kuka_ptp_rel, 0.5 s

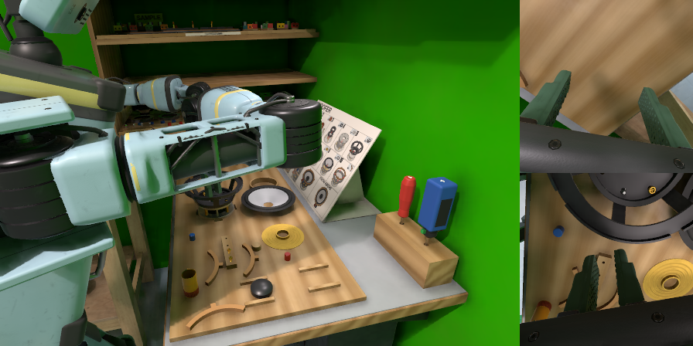R joints 112 14 -93 111 -91 89 0, 374 -5 135, 3 -4 -100, 99 13 2, 18. L joints 103 54 -83 100 -95 91 -37, 504 307 119, 0 0 -100, -99 -14 0, 72. Torso joints 455. Base. Camera 72 -657 505, 52 75 -42, 81 -58 -3

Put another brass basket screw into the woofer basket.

R: PTP_REL {A1 -3.97, A2 19.97, A3 -2.36, A4 16.22, A5 -5.71, A6 -3.34, A7 8.75}
